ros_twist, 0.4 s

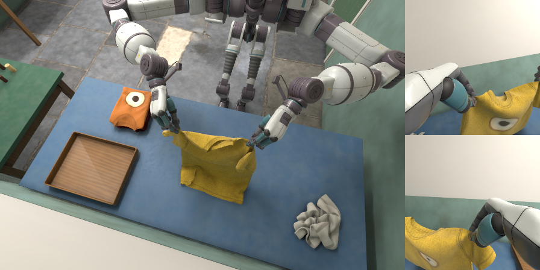R 821 -186 334, 38 56 -74, 91 -8 40, 0, tips 21 51 152, 25 69 153, 9 55 79. L 816 103 357, 35 -49 -80, -91 2 -41, 0, tips 19 -50 151, 25 -66 154, 9 -56 78. Base. Camera 1121 14 1053, -38 -12 -92, -25 97 -2

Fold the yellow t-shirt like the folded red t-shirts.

right_twist: {linear: {x: 0.071, y: -0.002, z: 0.114}, angular: {x: 0.03, y: -0.10, z: 0.13}}
right_gripper: {position: 0.000}
right_thumb: {thumb_x: 0.000, thumb_y: 0.000, thumb_z: 0.000}
right_index: {index_x: 0.000, index_y: 0.000, index_z: 0.000}
right_middle: {middle_x: 0.000, middle_y: 0.000, middle_z: 0.000}
left_twist: {linear: {x: 0.079, y: -0.001, z: 0.118}, angular: {x: -0.03, y: -0.08, z: 0.00}}
left_gripper: {position: 0.000}
left_thumb: {thumb_x: 0.000, thumb_y: 0.000, thumb_z: 0.000}
left_index: {index_x: 0.000, index_y: 0.000, index_z: 0.000}
left_middle: {middle_x: 0.000, middle_y: 0.000, middle_z: 0.000}
cmd_vel: {linear: {x: 0.000, y: 0.000}, angular: {z: 0.000}}
